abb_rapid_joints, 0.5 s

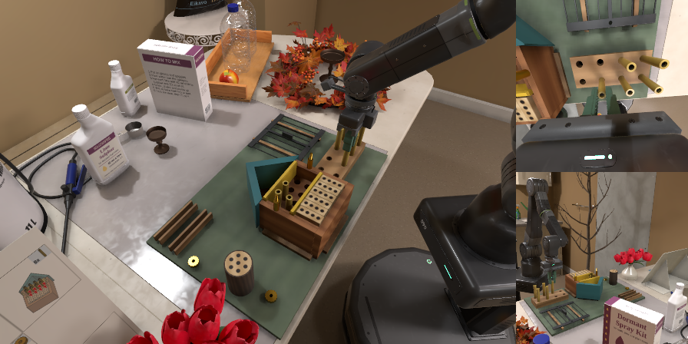R joints 31 25 107 0 48 8, 343 -246 118, 0 0 -100, -62 -78 0, 14. Torso joints 380. Camera 610 354 671, -3 -69 -73, -100 7 -2
MoveAbsJ [30.9,24.9,107.4,-0.1,47.9,7.7], vmax, fine, tool0;
g_MoveTo 13.7;
Set_torso [380.0];

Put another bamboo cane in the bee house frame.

MoveAbsJ [30.8,18.3,103.3,-0.1,58.6,7.7], vmax, fine, tool0;
g_MoveTo 7.7;
